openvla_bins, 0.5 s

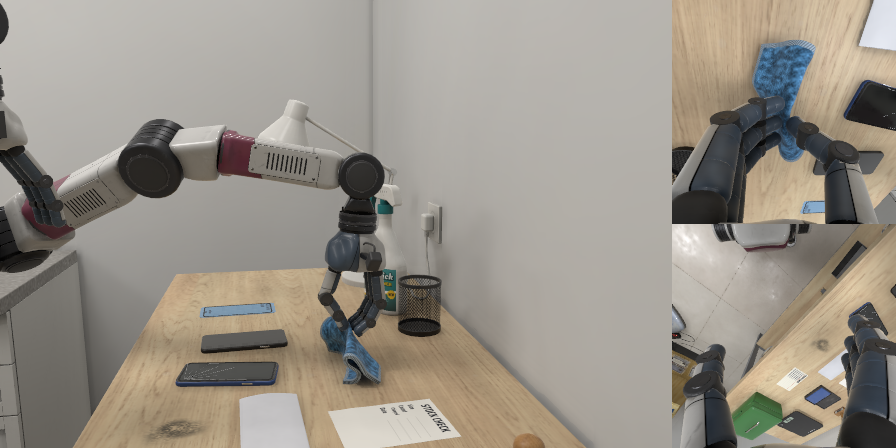R -425 -4 705, 1 99 16, 61 -14 78, 126, tips 0 -75 145, 23 74 147, 0 74 147, -23 74 147. L 23 155 918, -7 99 14, -98 -3 -21, 3, tips 0 12 144, 23 -9 146, 0 -9 147, -23 -9 147. Camera 1261, -1 -99 -16

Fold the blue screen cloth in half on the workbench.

128 128 128 128 128 128 255 128 128 128 128 128 128 128 128 128 128 128 128 90 150 123 141 138 67 2 128 128 128 128 128 128 128 128 128 128 128 128
